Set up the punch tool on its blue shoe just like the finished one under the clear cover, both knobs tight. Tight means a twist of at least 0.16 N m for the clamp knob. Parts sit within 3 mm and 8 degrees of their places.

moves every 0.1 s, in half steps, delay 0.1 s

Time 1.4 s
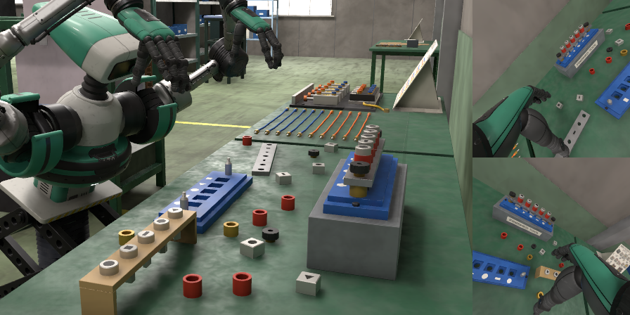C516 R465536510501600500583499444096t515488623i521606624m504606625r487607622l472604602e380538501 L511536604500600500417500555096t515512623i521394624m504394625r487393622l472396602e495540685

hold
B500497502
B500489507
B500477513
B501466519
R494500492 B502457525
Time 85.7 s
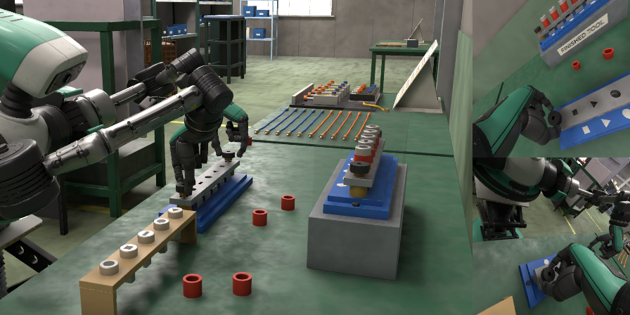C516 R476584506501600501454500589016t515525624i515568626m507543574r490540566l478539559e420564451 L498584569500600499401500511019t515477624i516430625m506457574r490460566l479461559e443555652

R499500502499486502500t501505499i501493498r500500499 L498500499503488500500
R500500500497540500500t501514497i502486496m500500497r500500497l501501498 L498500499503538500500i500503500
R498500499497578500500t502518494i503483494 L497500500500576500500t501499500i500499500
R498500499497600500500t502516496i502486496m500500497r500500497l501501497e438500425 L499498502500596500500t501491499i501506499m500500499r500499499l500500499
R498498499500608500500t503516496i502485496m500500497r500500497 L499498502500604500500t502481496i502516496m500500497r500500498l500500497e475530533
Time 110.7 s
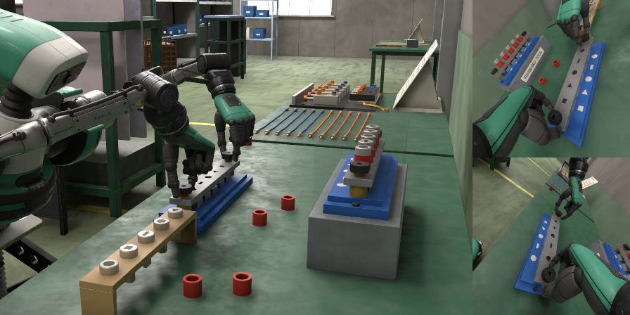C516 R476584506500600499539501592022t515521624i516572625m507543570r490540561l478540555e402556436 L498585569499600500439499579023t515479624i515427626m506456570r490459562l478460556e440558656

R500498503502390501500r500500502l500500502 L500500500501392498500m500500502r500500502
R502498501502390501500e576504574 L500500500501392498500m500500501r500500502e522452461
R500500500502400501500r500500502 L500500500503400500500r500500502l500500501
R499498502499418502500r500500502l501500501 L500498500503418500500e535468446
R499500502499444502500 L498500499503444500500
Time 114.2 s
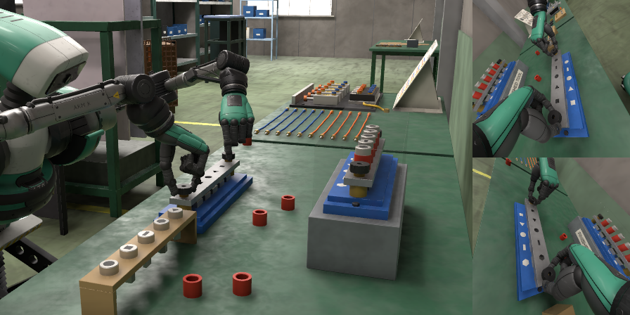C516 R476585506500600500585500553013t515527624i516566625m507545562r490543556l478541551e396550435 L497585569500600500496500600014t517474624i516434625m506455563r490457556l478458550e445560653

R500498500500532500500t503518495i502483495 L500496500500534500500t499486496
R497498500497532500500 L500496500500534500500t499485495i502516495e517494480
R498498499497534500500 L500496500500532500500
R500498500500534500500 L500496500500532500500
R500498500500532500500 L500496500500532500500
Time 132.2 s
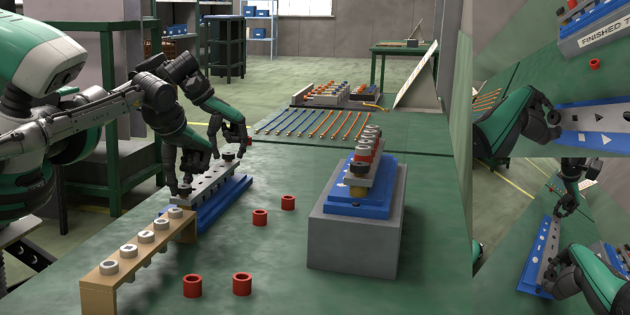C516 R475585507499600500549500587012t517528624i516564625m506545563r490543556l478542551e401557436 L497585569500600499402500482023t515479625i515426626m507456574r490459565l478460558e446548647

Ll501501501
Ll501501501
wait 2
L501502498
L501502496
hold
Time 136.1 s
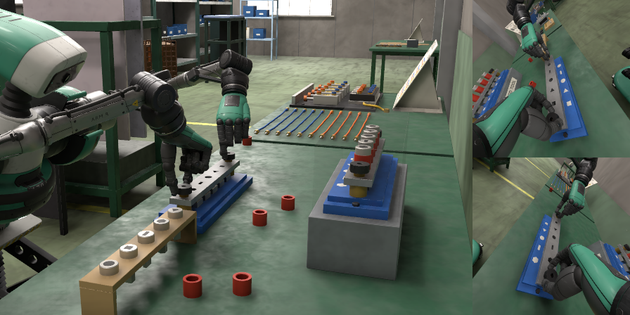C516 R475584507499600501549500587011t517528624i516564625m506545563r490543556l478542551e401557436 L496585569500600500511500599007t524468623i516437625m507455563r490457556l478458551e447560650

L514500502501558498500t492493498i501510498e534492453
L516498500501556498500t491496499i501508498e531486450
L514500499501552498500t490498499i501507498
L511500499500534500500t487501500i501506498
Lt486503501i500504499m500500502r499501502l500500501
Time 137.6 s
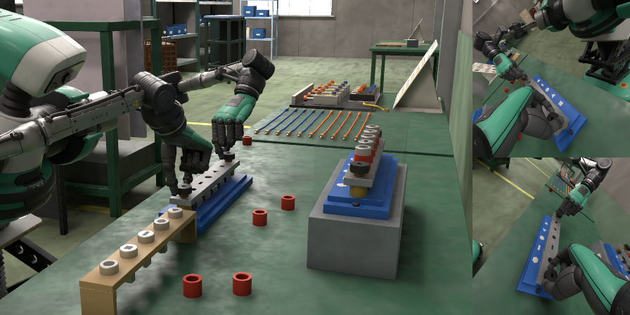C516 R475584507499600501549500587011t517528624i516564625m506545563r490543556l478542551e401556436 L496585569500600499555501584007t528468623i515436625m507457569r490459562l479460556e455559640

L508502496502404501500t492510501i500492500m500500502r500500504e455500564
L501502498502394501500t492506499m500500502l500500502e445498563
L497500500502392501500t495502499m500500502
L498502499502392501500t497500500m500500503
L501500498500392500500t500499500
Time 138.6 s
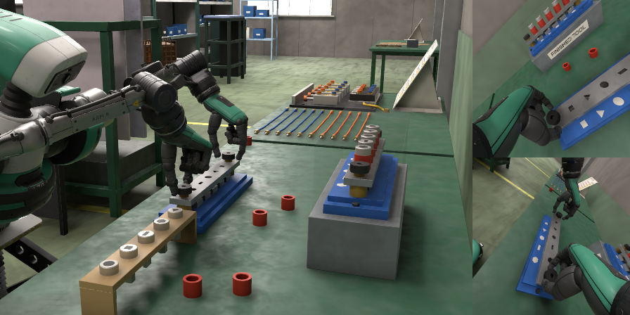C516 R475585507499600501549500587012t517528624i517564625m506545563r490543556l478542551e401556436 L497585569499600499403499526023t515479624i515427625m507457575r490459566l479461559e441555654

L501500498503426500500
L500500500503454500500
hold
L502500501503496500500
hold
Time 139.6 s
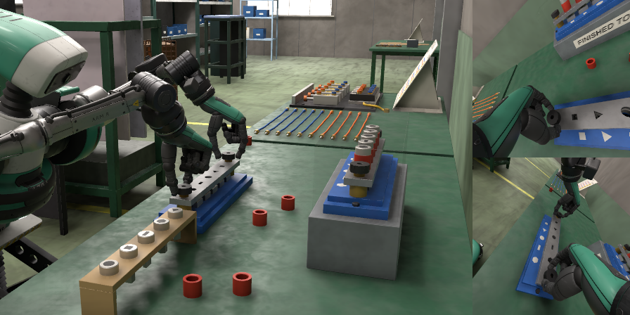C516 R475585507499600501549500587012t517528624i517564625m506545563r490543556l478542551e401556436 L497585569500600500400500495017t515476624i515431625m507457575r490459566l479461559e445549647

L500500500500556500500i500505500
L501500498500556500500t500501500i500501500
L501500498497556500500t500492498i501510497m500500499r500500499
L501500498497556500500t501482495i503519494m500500497r500500497l500500497
L500500500500556500500t502476493i504524492
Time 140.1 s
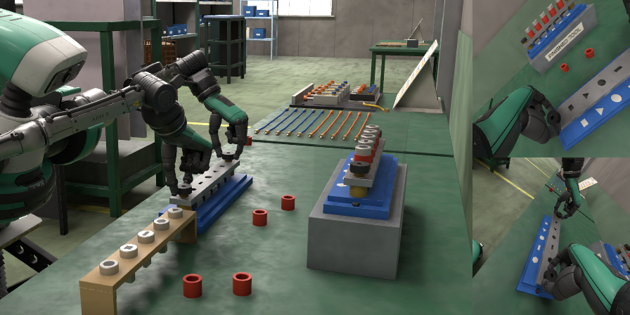C516 R475585507499600501549500587012t517528624i517564625m506545563r490543556l478542551e401556436 L497585569500600500411500545014t516474624i515434625m507457574r490459566l479461559e441555655

L500498500500556500500t501478493i504522492m500500497r500500497e491510511
L501498498498556499500t498479493i504522492m500500497r500500497l501499498
L501498498498556499500t495481494m500500497l501499498
L501498498499544502500t492482494i503521493m500500497r500500497l501499498
L503498500499530502500i502519494m500500497r500500497l500500498
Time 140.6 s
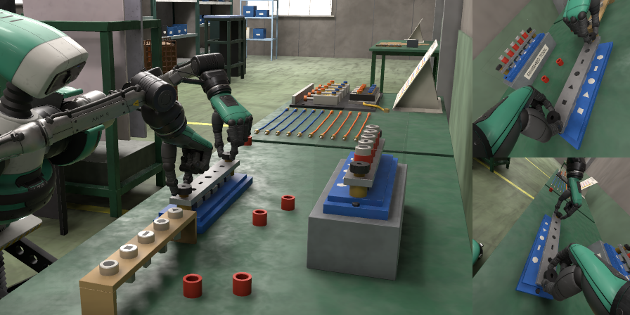C516 R475584507499600501549500587012t517528624i517564625m506545563r490543556l478542551e401557436 L497585569500600500444500583011t522472624i516435625m507457569r490459561l479460555e440559657

L502498501500522500500t492483495i503518494m500500497l500500498
L503498503500520500500t491484495i503517495m500500497r500499497l500500498
L504500501500518500500t490486496i503516495m500500497l500499498
L504500501501518498500t489487496i503515495
L506498502501518498500t488488496i502513496m500499498r499499499
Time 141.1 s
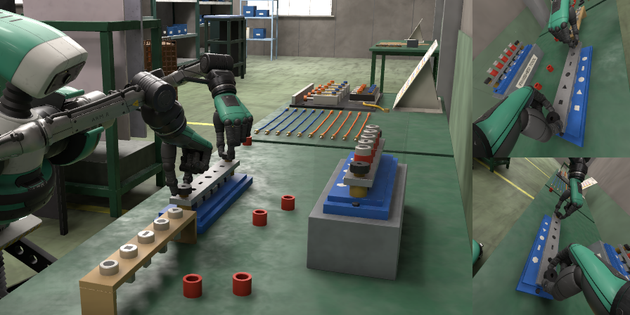C516 R475584507499600501549500587012t517528624i516564625m506545563r490543556l478542551e401557436 L496585568500600499461501592010t521471624i516436625m507456564r491459557l479459552e441560656

L507498504500520500500t489489496i502512496l500499499
L507500504500520500500r499499499e506494492
L507500504500518500500t489490497m500499499r500499499
L507498504501518498500t488489496i502512496
L510498503501518498500t488488496i502513496
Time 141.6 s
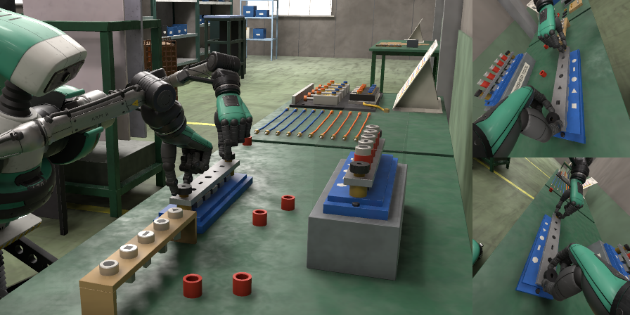C516 R475584507499600501549500587012t517528624i516564625m506545563r490543556l478542551e401556436 L496585568500600499478501597010t521471624i516437625m507455563r490458556l478458551e442560655

L510500503501518498500
L510498503500518500500
L513498503502518501500
L513498503501520498500
L512498502501520498500t487490497
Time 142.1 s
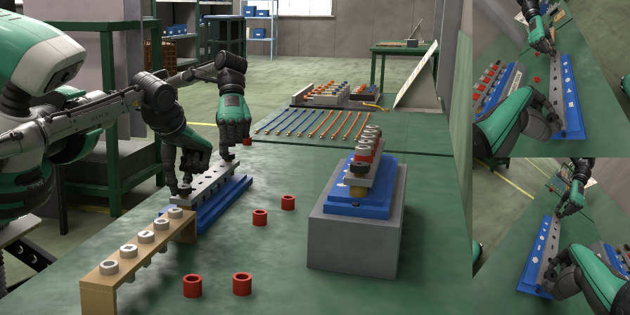C516 R475584507499600501549500587012t517528624i516564625m506545563r490543556l478542551e401556436 L496585568499600500495500600008t523470624i517438625m507455562r490457556l478458551e445560653

L512498502501520498500
L513498503501530498500t487492497i501510497
L513498503501546498500t487493497i501509497e526492469
L513498503500554500500t492495498i500508498e531490460
L514498502500556500500t491495499i500509498e533494454
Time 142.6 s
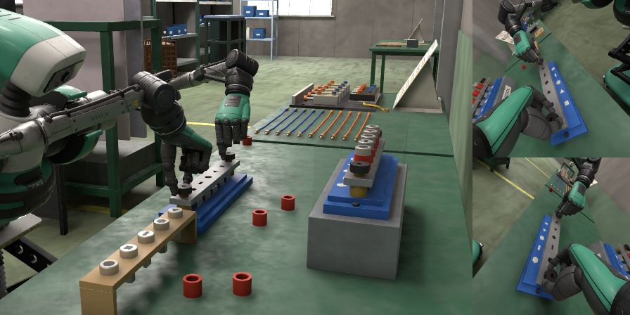C516 R475584507499600500549500587012t517528624i516564625m506545563r490543556l478542551e401556436 L496585569500600500525500597005t526467623i516438624m507455562r490457556l478458551e448560649

L513498500501556498500e531494453
L513498500501556498500t488499500i501508498
L511498499501538498500t487502501i501506499m500500501
Lt486504501i501505499m500501502r500500501l500501501
L510500498503504500500t486505501i501504499m500501503r500500502l500501502
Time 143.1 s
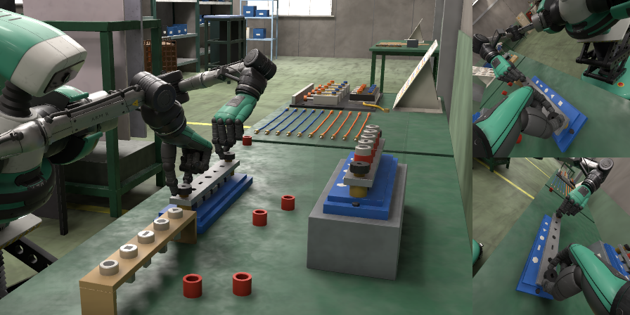C516 R475584507499600500549500587012t517528624i516564625m506545563r490543556l478542551e401556436 L496585569500600499563501578003t530464622i515436625m507455563r490457556l478458551e455559639

Lt485506501i500503499m499501504r500501503l501501503
Li500503499m499500504r500501504l501501503
L504502498500500500500t486506502i500502500m500500504r500501504l501501503
Lt489502501m500500504r500501503l500501503
Lr500501502
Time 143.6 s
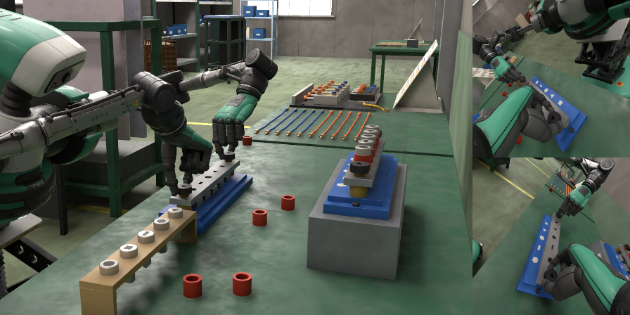C516 R475585507499600500549500587012t517528624i516564625m506545563r490543556l478542551e401556436 L497585569500600499563501577014t520474625i515434626m506456568r490459561l479460555e456559638

Li500503499m500500502r500500502
L501500498500500500500
hold
hold
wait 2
L504502498506474499500t498498500i500502500
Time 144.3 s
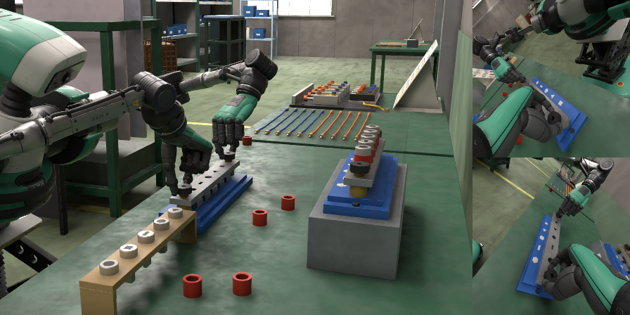C516 R475584507499600500549500587012t517528624i516564625m506545563r490543556l478542551e401556436 L496585569500600498564502577014t519475625i515435626m507456570r490459563l478460557e455559639

L505502497506444499500t500499500i500501500
L504502498503418500500t500501500i500499500
L503502500502402501500t501502500i500499500e449502567
L500502500502394501500t501502500i500498500
L500500500500392500500t500503500i500498500
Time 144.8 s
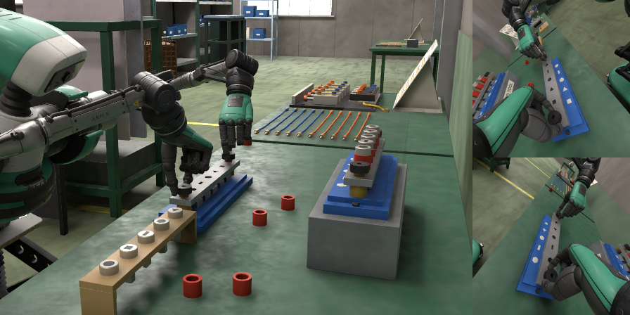C516 R475584507499600501549500587012t517528624i516564625m506545563r490543556l478542551e401556436 L497585569500600501504499600017t519476625i515433626m507456571r490459563l478460557e448560649

L500502500500392500500t498505499i500493499m500500501r500500501l500500501e458496538
L500500500500392500500t497503499i500495499m500500502r500500502l500500502
L501502498501392498500
L501500498501392498500t498499500m500500502r500501501e503470487
L501500498503392500500t498499500m500500502r500501501l501500501
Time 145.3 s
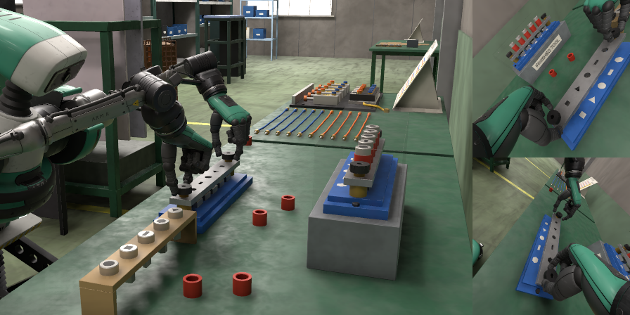C516 R475584507499600501549500587012t517528624i517564625m506545563r490543556l478542551e401556436 L497585569499600500418500557024t517480624i515427625m507456572r490459565l478460558e439558657

L501500498503396500500
L501502498503410500500
L502500501503430500500l500501501e524462452
L502500501503460500500
L501500498503486500500
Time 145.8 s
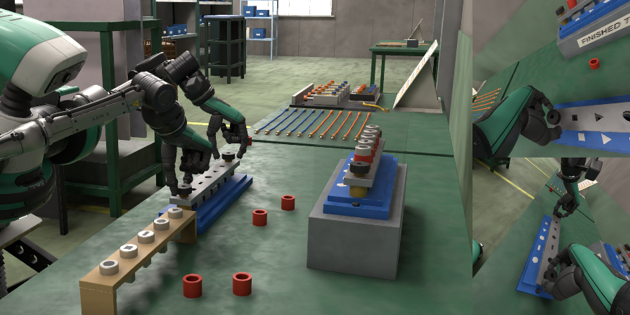C516 R475585507499600501549500587012t517528624i516564625m506545563r490543556l478542551e401556436 L497585569500600499402500482023t515480624i515427625m507456574r490460566l479461560e445548647

hold
hold
L500500500502518501500t500498500i500502500
L500500500500536500500t500495500i500508500
L502500501500548500500i500509500
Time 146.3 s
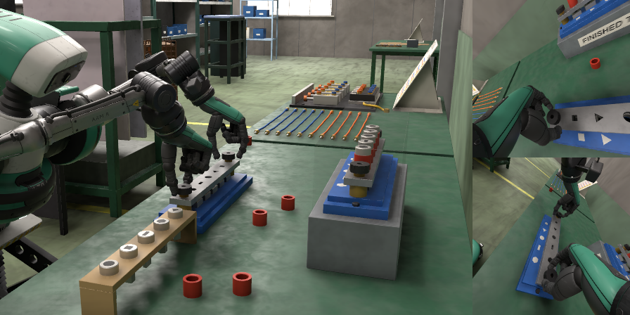C516 R475585507499600501549500587012t517528624i517564625m506545563r490543556l478542551e401556436 L497585569500600500401500488022t515479624i515427625m507456574r490460566l479461560e446547646

L503500500500554500500t500496500i500504500
L501500498498556499500t500496500i500499500e480524530
L498500499498556499500t499500500i501502500
L500498500498556499500t501490497i502513497m500500499r500500499l500499498
L503500500500556500500t501480494i503524493m500500497r500500497l501500497
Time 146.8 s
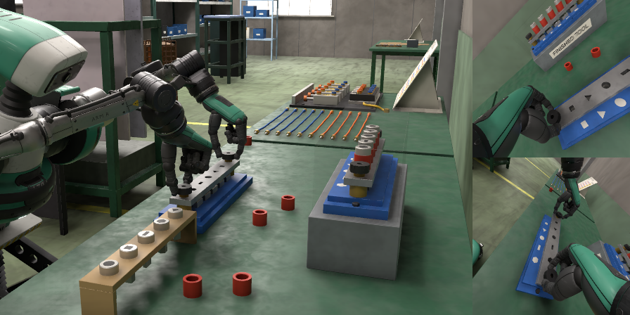C516 R475584507499600501549500587012t517528624i517564625m506545563r490543556l478542551e401556436 L497585569500600500407500537015t515474624i515432626m507456574r490460566l479461560e441554654

L501500498500556500500t502474491i504528489l501500497
L500498500499556502500t500476492i504526490m500500497r500500497l501500497
L498498499499556502500t498477492i504525491m500500497r500500497e496506505
L500498497498556499500t496479493i505524491m500500497r500500497l500500498
L500498497498558499500t493481494i504523492m500500497r500500497l500500498
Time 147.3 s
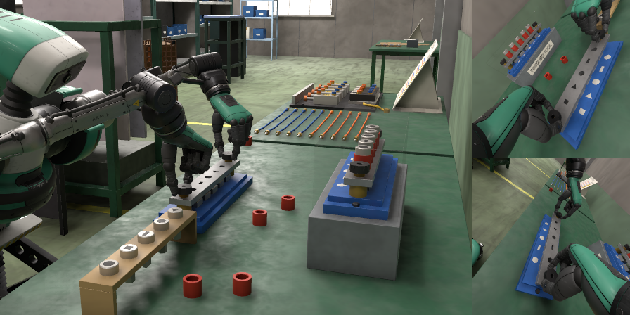C516 R475585507499600500549500587012t517528624i517564625m506545563r490543556l478542551e401556436 L497585569500600500438500578012t521472624i515434625m507456570r490460561l479461555e439558657

L498498499500556500500t492482495i504521493m500500497r500500497l500500498
L502498501500542500500t491484495i502519494m500500497l500499498
L503498500500528500500t490486495i503518494m500500497r500499498l500499498
L506498502500520500500t490487496i503516495m500500497
L507498504500518500500t489489497i503514496l500499499
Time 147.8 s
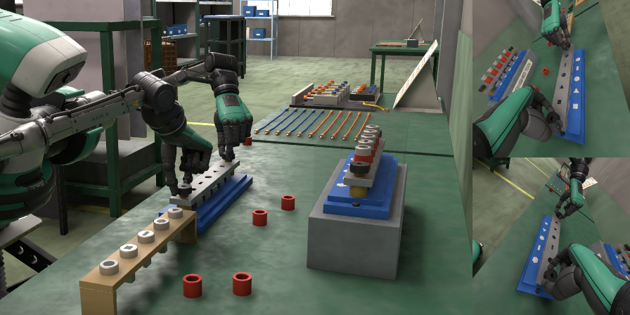C516 R475584507499600501549500587012t517528624i517564625m506545563r490543556l478542551e401556436 L496585568500600500472500596010t522471624i515436625m507456565r491460558l479460552e442560655

L506498502500518500500t488490497i502513496m500499498r499499499l500499499
L507500504500518500500i502513496
L507500504503520500500t489491497i502512497r499499499l500499499
L507498504503520500500i502511497r500498499e509494489
L510498503501518498500t489493497e509494489
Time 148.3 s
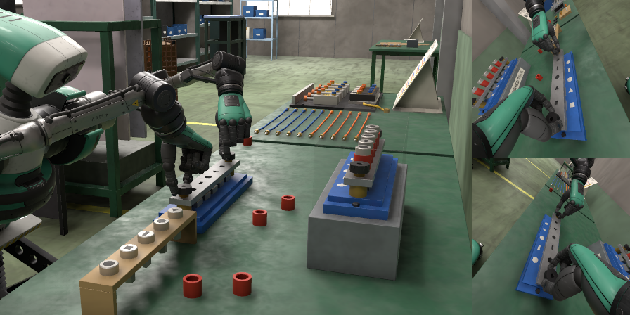C516 R475584507499600501549500587012t517528624i516564625m506545563r490543556l478542551e401557436 L496585568500600500489500599010t522470624i516437625m507455563r490459556l478458551e444560654

L510500503501518498500t489494498i501509497e509494489
L510500503500518500500t489495498i501508497
L510498503500520500500i501508498
L512498502501534498500t488494498i501509498
L512498502501546498500t488493498i502511497
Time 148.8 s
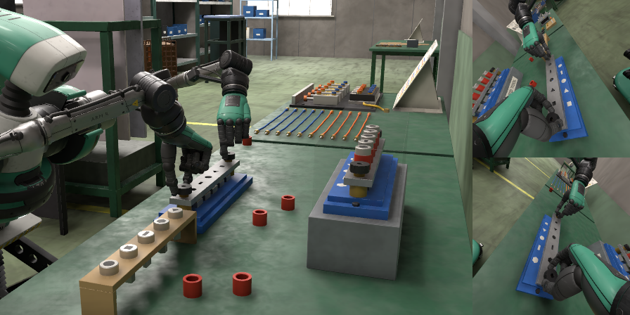C516 R475584507499600501549500587012t517528624i516564625m506545563r490543556l478542551e401556436 L496585569499600499508501600009t523470623i516437625m507455563r490457556l478458551e446559651

L510500501501540498500t488491497
L510500501501526498500t489492497
L510500501501520498500t488493498i502511497
L510500501501520498500i501510497
Rt493511497 L510500498501520498500t487493498i501511497e514490480
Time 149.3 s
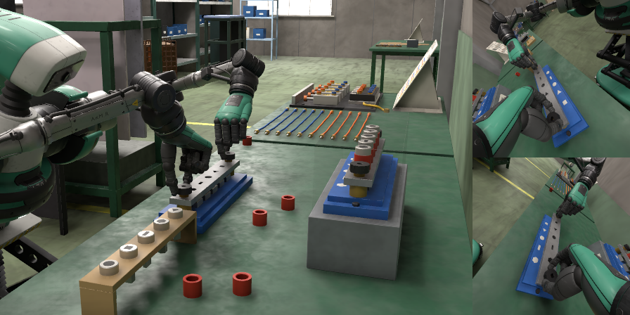C516 R475584507499600500549500587012t517528624i516564625m506545563r490543556l478542551e401556436 L496585569500600499536501593009t524470623i516436625m507455563r490457556l478458551e451560646

L511502499502518501500
L511500499501518498500
L510500498501518498500t487495498i501510497
L510502498501520498500t486497498i501509497
Rt493510497i501487496 L511500496501520498500t487498499i501508498
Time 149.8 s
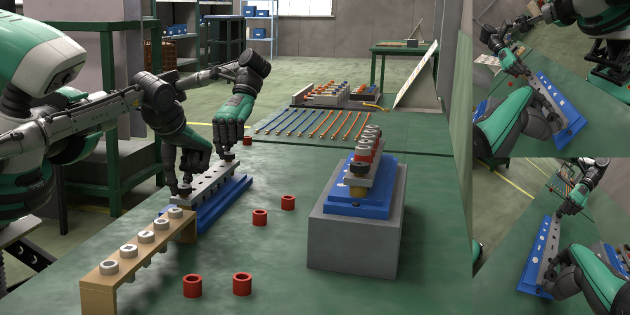C516 R475584507499600500549500587012t516528624i516564625m506545563r490543556l478542551e401557436 L496585569500600499552501586008t525468623i515436625m507455563r490457556l478458551e453559642

Rt494510497 L511500496501518498500
Ri501488496 L510502498503518500500t487493498i502511497
Rt494509497 Lt487491497i502513496
hold
hold
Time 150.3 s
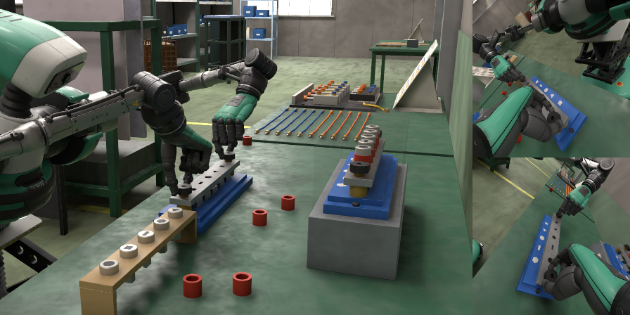C516 R475584507499600500549500587012t516528624i516564625m506545563r490543556l478542551e401557436 L496585569500600500563500578010t523470623i515435625m507455563r490457556l478458551e456559638

Rt494512497i502486496 Li502514496
Rt494513496i502485495 L503502497500500500500
hold
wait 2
L508502496503476500500t490492498i502512497
L509502495503446500500t496497499i501505499
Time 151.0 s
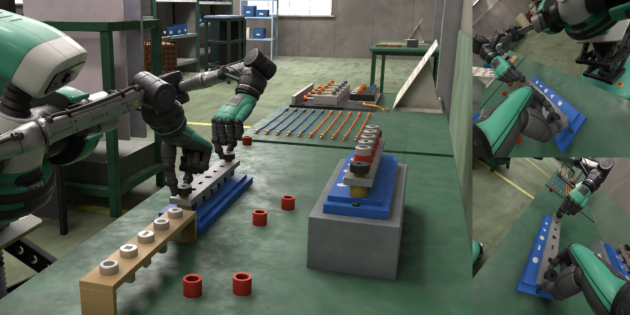C516 R475584507499600500549500587012t516528624i516564625m506545563r490543556l478542551e401557436 L496585569500600499563501578011t522471623i515436625m507455562r490457556l478458551e455559639

L508502496503420500500t501500500i500499500
L510502498503402500500t501500500e452500564
L507502498502392501500t501500500i499499500e446496559
L501502498500392500500t501501500i500499500
L500504500500392500500t500503500i500496500m500500501
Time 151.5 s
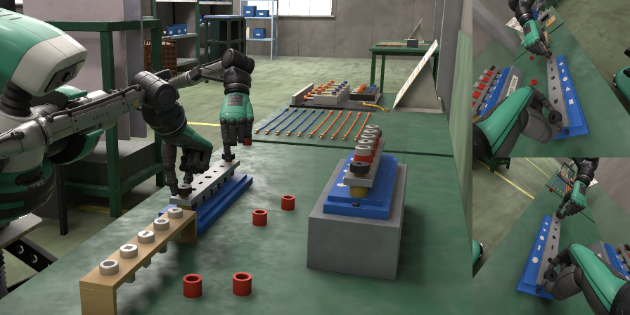C516 R475584507499600500549500587012t516528624i516564625m506545563r490543556l478542551e401556436 L497585569500600501494499600015t521475624i515433626m507455562r490457556l478458551e445559652

L501500498501392498500t497506500i500493499m500501505r500501502l500501501
L500502497501392498500t495505500m500502507r500502506l501502505e486476504
L501502498501394498500t495502500i500497500m499502508r500501505l500502504
L501500498503394500500t496500500m499500506r500501503l501502506
Rt493513496i503484495 L503500500503396500500i500501500m499499504r500502503
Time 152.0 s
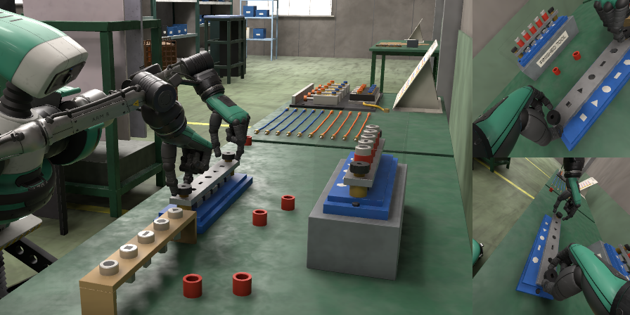C516 R475585507499600500549500587012t516528624i516564625m506545563r490543556l478542551e401557436 L497585569500600500413500549023t518479624i515426625m507457569r490459561l478460555e440556656

L503502500503410500500t499500500i500501500m500499503r500502503l501500504e530456449
L501500498503430500500r500501503l500500502
L500500500503460500500
Rt493514496i501484495 Lr500499501
Lr500499501
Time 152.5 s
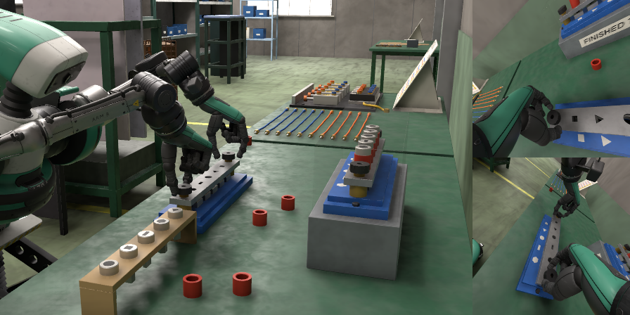C516 R475585507499600500549500587012t517528624i517564625m506545563r490543556l478542551e401556436 L497585569500600499402500481023t516479624i515426625m506456574r490461565l479461559e446547646

Lr500499501
L501500498502502501500t499498500i500503500
L501500498500516500500t499496500i500505500
Rt493512496i501486495 L501500498500534500500i500505500
Ri501486496 L503500500500548500500t500496500i500505500
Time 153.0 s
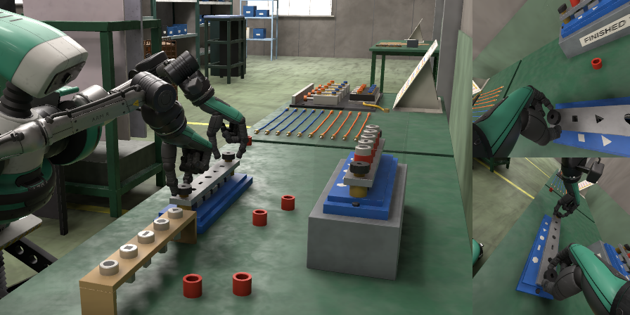C516 R475584507499600501549500587011t517528624i516564625m506545563r490543556l478542551e401556436 L497585569500600500401500485020t515478624i515429625m506456574r490460566l479461559e446548646

Rt493511497 L501500498500554500500t500497500i500505500e478522536
L500500500500556500500t500497500
L500500500500556500500t500491498i501510497m500500499r500500499
Rt494510497i502487496 L501500498497556500500t501481495i503521493m500500497r500500497l501499498
Ri502488497 L501500498497556500500t502477492i504525490
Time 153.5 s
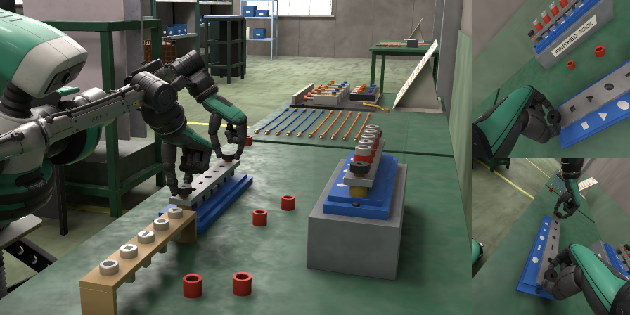C516 R475584507499600500549500587012t516528624i516564625m506545563r490543556l478542551e401557436 L497585569500600501406500533014t515474624i515433626m506456574r490460566l479461559e441554654

Rt494509497i501489497 L500498497498556499500t500479493i504523492m500500497r500500497l501500497
Ri501490497 L500498497500556500500t497478493i504524492m500500497r500500497l500500498
Rt494509497 L500498497500558500500t495479493m500500497l500500498e499504502
L501498498500554500500t494480493i504523492m500500497r500500497l500500498
Rt494510497i502488496 L501498498498542499500t492482494i504521493m500500497l500499498
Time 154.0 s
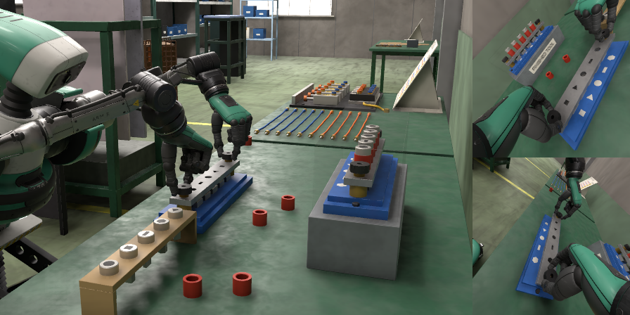C516 R475584507499600500549500587012t517527624i516564625m506545563r490543556l478542551e401557436 L497585569500600500434500575012t521472624i515434625m506456569r490460561l479460556e439559657

Rt494512497i502486496 L501498498500528500500t491483495i504519494m500500497r500500497l500499498
Rt494513496 L503498503500520500500t490485495i503517494m500500497l500499498
Rt494514496i501484495 L503498503500520500500t489486496i502516495m500500497r499499498l500499498
Rt494513496 L504498501500520500500t489487496i502515495m500499498l500499498
Rt494512496i502484495 L504498501500518500500t488488496m500499498
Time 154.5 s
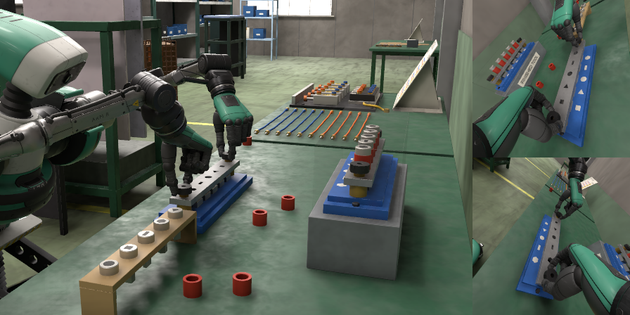C516 R475584507499600501549500587011t517528624i516565625m506545563r490543556l478542551e401557436 L497585569500600500457500590011t522472624i515435625m507456564r490459558l478459552e441560656

Ri502485495 L506500502500518500500i503514496r500499499
Rt494511497 L507500504500520500500t489489496i502512496
Ri502486496 L507498504502520501500t489488496i502513496r500498499
Ri502486496 L509498505503518500500
L510498503501518498500
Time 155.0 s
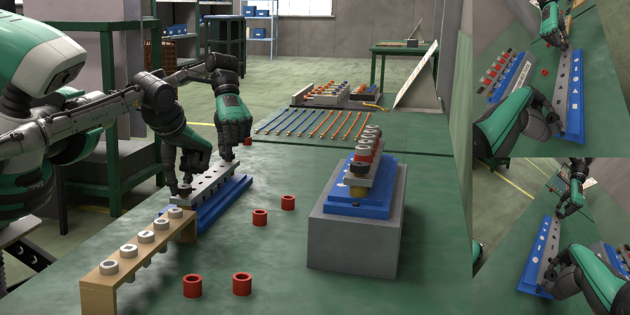C516 R475584507499600501549500587012t516528624i516565625m506545563r490543556l478542551e401557436 L496585568500600499474500597011t521471624i516436625m507455563r490458556l478458551e442560655

L507498504500518500500
L507500504500518500500
Rt493510497i501487496 L510500503501518498500
Rt494509497 L510498503501520498500
L513498503501520498500e509490486
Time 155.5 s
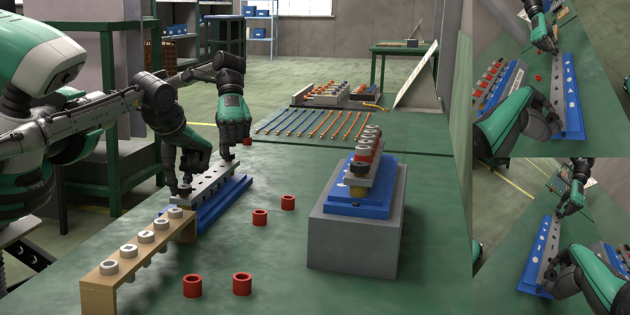C516 R475584507499600500549500587012t516528624i516565625m506545563r490543556l478542551e401557436 L496585568500600499491500600009t522470624i516437625m507455563r490457556l478458551e444560653

L513500503500518500500
L512498502500520500500
L512498502501534498500t487491497i501511496
Rt494510497i502486496 L513498503501546498500
L513498503501540498500t486493498i501511497
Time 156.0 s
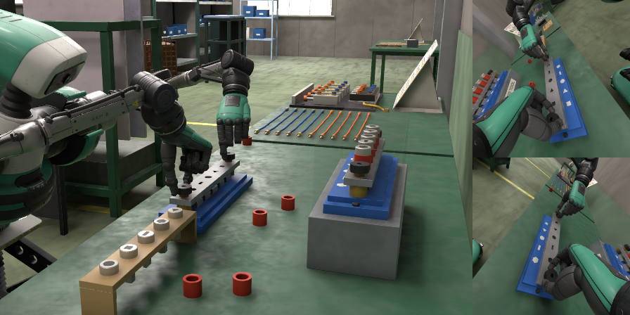C516 R475584507499600500549500587012t516528624i516565625m506545563r490543556l478542551e401557436 L496585569500600499513501599008t524469623i516437625m507455563r490457556l478458551e447560650

L513498500501528498500t491494498i501509497
L513498500501520498500
L513498500501518498500t490496499i501508498
L511500499501518498500t489497499i501508498
L511500499500522500500
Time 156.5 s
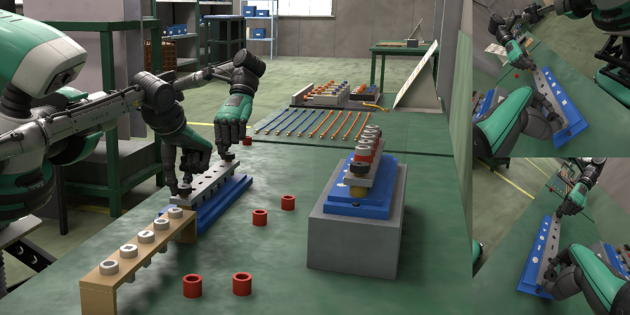C516 R475584507499600500549500587012t516528624i516564625m506545563r490543556l478542551e401557436 L496585569500600499539501592006t527467623i515436625m507455563r490457556l478458551e451560645

L511500499502534501500e521490465
L511500499503544500500e522486458
L510500498501532498500t487499500e519494469
Lt487499500
Lt487497500i501510498
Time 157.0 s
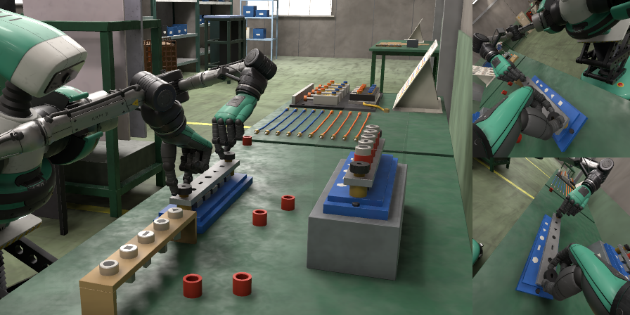C516 R475584507499600500549500587012t516528624i516564625m506545563r490543556l478542551e401557436 L496585569500600499563501578005t529466622i515436625m507455563r490457556l478458551e455558638

hold
L504502498500500500500
hold
hold
hold
